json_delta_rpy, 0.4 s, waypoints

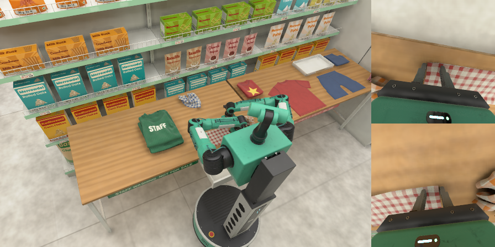R 515 -192 817, -7 5 -100, -1 -100 -5, 36. L 396 -190 815, 7 6 -100, -1 100 5, 36. Base. Camera -431 708 2359, 56 -30 -77, -43 -90 4

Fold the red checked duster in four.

{"right": {"position": {"x": 0.2, "y": 3.3, "z": -2.1}, "grip": 0.20}, "left": {"position": {"x": 0.7, "y": 3.6, "z": -1.9}, "rotation": {"roll": 0.1, "pitch": 0.1, "yaw": 0.0}, "grip": 0.21}, "base": {"forward": 0.2, "left": 0.0, "turn_left": 0.0}}
